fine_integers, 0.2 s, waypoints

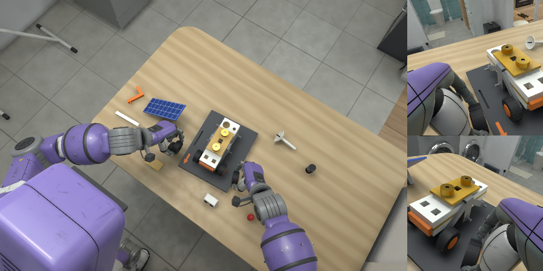R 511 -113 71, -15 34 -93, 91 41 1, 24, tips 15 20 124, 15 72 125, 6 45 62, -11 43 56. L 481 100 92, 2 -37 -93, -100 -5 -1, 24, tips 15 -20 124, 15 -72 125, 7 -45 63, -10 -43 56. Base. Camera 271 -150 1058, 28 19 -94, 58 -82 0
51145,-11329,7106,-15317,-23582,-3001,2361,1508,2008,12406,1454,7240,12514,625,4497,6240,-1073,4339,5554,48066,10043,9155,20682,-19666,4070,2364,1457,-1995,12446,1495,-7235,12524,655,-4484,6276,-989,-4269,5563,0,0,0

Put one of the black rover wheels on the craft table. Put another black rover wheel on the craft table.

48043,-12976,6709,-13238,-24590,-2537,824,1708,4708,11706,1854,4740,11714,628,4421,6254,-1074,4253,5550,44942,14042,8954,20929,-19200,4202,834,1757,-4695,11646,1895,-4635,11724,657,-4492,6277,-987,-4273,5556,5,3,-1
